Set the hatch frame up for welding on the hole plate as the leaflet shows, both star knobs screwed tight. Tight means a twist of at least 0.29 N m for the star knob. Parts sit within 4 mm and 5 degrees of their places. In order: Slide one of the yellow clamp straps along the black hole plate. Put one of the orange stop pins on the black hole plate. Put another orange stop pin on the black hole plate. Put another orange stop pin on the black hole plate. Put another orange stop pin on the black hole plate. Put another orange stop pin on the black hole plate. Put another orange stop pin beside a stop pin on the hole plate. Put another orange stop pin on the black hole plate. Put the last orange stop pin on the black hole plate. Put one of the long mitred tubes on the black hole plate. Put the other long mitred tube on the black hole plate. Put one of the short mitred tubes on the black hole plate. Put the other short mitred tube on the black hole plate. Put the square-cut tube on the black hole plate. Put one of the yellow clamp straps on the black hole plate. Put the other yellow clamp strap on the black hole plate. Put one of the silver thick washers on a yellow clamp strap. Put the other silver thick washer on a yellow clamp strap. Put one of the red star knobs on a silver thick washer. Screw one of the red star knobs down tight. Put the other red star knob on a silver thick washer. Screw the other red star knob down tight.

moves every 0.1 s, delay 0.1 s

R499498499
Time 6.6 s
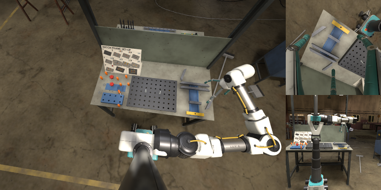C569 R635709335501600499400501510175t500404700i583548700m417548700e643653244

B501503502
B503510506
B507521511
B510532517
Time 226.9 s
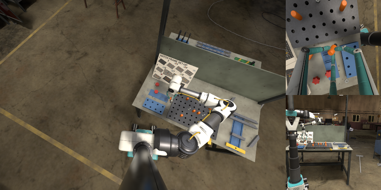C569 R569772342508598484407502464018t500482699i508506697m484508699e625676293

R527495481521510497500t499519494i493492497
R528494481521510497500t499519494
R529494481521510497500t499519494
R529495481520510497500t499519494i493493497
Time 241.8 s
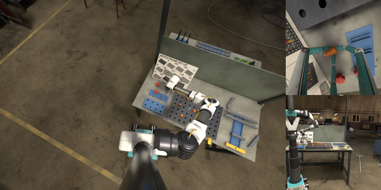C569 R569801379502600506404504474021t500482699i513508698m485509699e612691301

R499500500
hold
R499500499t500508498i493495498m509492497
R499499499t500503499i497498499m503497499
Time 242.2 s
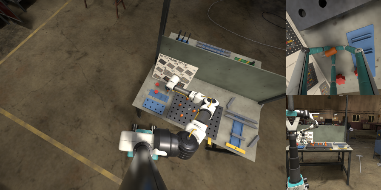C569 R569802379502600506404504474021t500482699i513508698m485509699e612691301

Rt500499500i501500500m499500500
Rt500499500i501501500m499501500
Rt500498500i502501500m499501500
Rt500498500i502501500m498501500
Rt500495500i505503500m496502500
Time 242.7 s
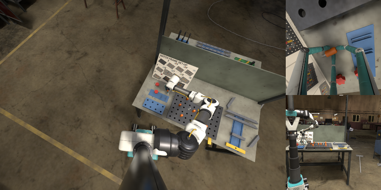C569 R569802379502600506404504474027t500479699i516509699m482511700e612692301

Ri505503500m496502500
Ri505503501
hold
hold
hold
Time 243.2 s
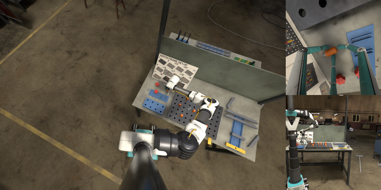C569 R569802379502600506404504474036t500475699i520512699m479513700e612691301

R499492498i502502501
R499484498500500499500i503502501
R498477498501498498500t500499500i502501500
R497476498503496496500i500500499
R497483497505491494500i499499500
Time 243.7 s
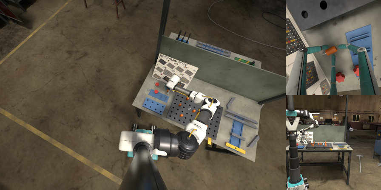C569 R569798379503600507404505474038t500475699i523513700m479513700e613690301

R496490497507487491500
R497496496509484489500
R496498496510483488500e504499496
R497498496510482488500
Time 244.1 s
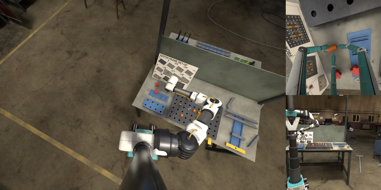C569 R569794378511598516410517461038t500474699i522513700m479513700e615689299

R497498496510482489500
R497498496510482489500
R497499495510482489500
R497499495510482488500
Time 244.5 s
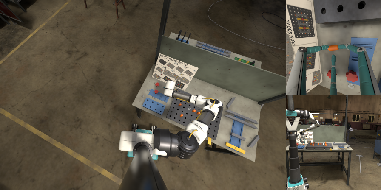C569 R569794378519593530422533446038t500474699i522512700m479513700e616689298

R497499495510483488500
R497500495510483488500
R498500495510483488500
R498500495510482488500
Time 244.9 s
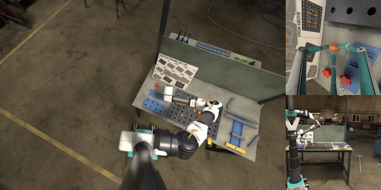C569 R569793378524587542437547438038t500474699i522512700m479513700e617691296

R498500495510482489500
R498501495510483489500
R499502495510484490500
R498503495509485490500
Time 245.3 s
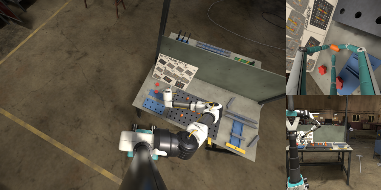C569 R569793378525579556457561433038t500474699i522512700m479513700e618693293

R498503495508486491500
R499503496506488492500
R499502497505491494500
R500502497504493495500
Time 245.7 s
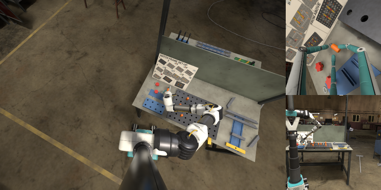C569 R568794377523571567475571434038t500474699i522512700m479513700e619694291

R499501497504494497500
hold
hold
hold
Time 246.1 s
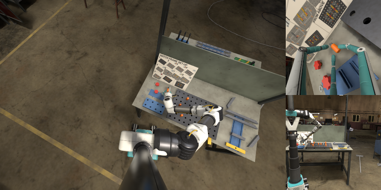C569 R568795377521567571483574435038t500474699i522512700m479513700e619695289

R499499499500500499500
hold
hold
hold
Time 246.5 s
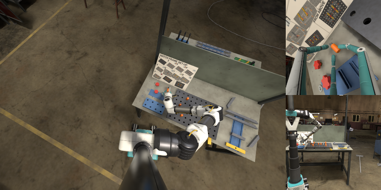C569 R568795377521567572484575435038t500474699i522512700m479513700e619695289

R499499500
R500501501
R500503503
R501504503500499501500
R501505504t500501501i499500500m500499500
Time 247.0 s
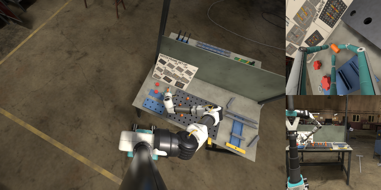C569 R568796377521567572484575435038t500474699i522512700m479513700e619696289

R501505503
R500506502t500501500
R500506502
R500506502t500501500m501500500e498500502
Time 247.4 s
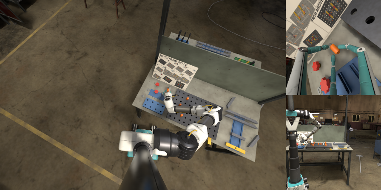C569 R569798379520567572484574435036t500475700i521512700m478512700e619696289

R499506502
R498505502
R498504501
hold
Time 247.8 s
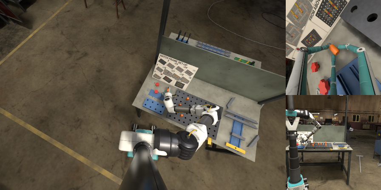C569 R569801380520567572484574435035t500476700i521512700m479512700e617697290

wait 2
R500499499
Rt500504500i497498500m503498500
R501499499t500506500i495497500m505497500
Rt500506500i495497500
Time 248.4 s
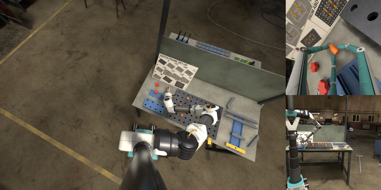C569 R569801380520567572484574435031t500478700i519511700m481511700e617697290

Rt500506500i495497500m505497500
Rt500502499i498499499m502499499
Rt500509497i489494496m511494496
Rt500515494i480489492m520489492
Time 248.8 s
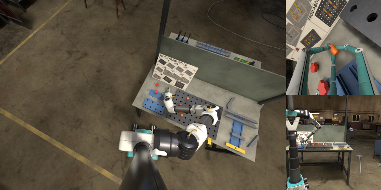C569 R569801380520567572484574435025t500482700i517510700m483509700e617697290

Rt500519493i474486489m525486489
hold
Rt500516495m525488490
Rt500515495
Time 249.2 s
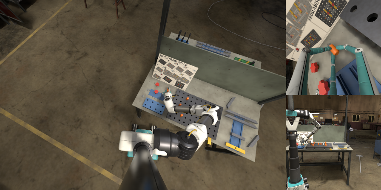C569 R569801380520567572484574435019t500486698i515508699m485507699e617697290

Ri474487489
hold
R499496499m526489489
R498490500
R498481500
R498471500499500500500t500512496i473487488m526490489
